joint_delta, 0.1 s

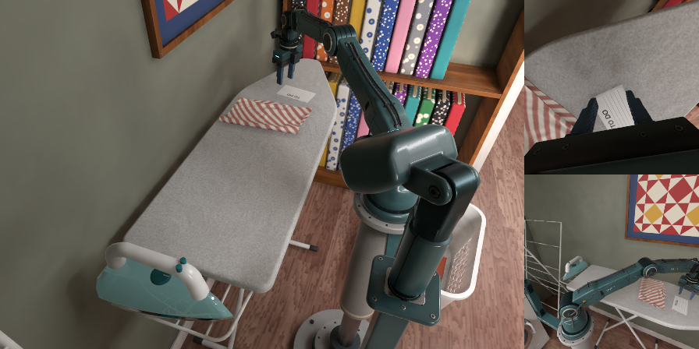R joints 51 64 40 -5 72 -22, 429 -513 925, 6 -3 -100, -40 -92 1, 50. Camera 81 728 1599, 25 -70 -67, -94 -33 0

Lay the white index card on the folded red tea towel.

R509442607533474381530
